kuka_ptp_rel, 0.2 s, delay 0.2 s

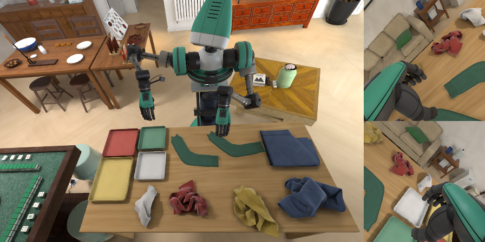R joints 50 108 -29 125 96 -62 24, 407 -365 346, 0 0 -100, 100 8 0, 64, tips 15 7 124, 21 86 126, 4 87 125, -12 87 122, -27 90 109. L joints 54 9 -39 111 20 -110 38, 493 9 277, 0 0 -100, -99 16 0, 64, tips 15 -7 124, 21 -86 126, 4 -87 125, -12 -87 122, -27 -90 109. Torso joints 281. Base. Camera 1068 -118 1108, -61 -8 -79, -1 100 -9

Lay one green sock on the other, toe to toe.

R: PTP_REL {A1 -3.22, A2 -8.33, A3 4.26, A4 4.13, A5 -6.19, A6 -5.08, A7 4.80}
R: GRIP(43.6)
R: SET_thumb({thumb_x 0.0, thumb_y 4.1, thumb_z 0.0})
R: SET_index({index_x 0.0, index_y -7.6, index_z 0.0})
R: SET_middle({middle_x 0.0, middle_y -8.4, middle_z 0.0})
R: SET_ring({ring_x 0.0, ring_y -3.6, ring_z 0.0})
R: SET_little({little_x -0.1, little_y -2.8, little_z -0.6})
L: PTP_REL {A1 -3.12, A2 4.78, A3 3.92, A4 2.34, A5 5.65, A6 3.11, A7 -7.09}
L: GRIP(43.7)
L: SET_thumb({thumb_x 0.0, thumb_y -4.1, thumb_z 0.0})
L: SET_index({index_x 0.0, index_y 8.5, index_z 0.0})
L: SET_middle({middle_x 0.0, middle_y 8.4, middle_z 0.0})
L: SET_ring({ring_x 0.0, ring_y 3.6, ring_z 0.0})
L: SET_little({little_x -0.1, little_y 2.8, little_z -0.6})
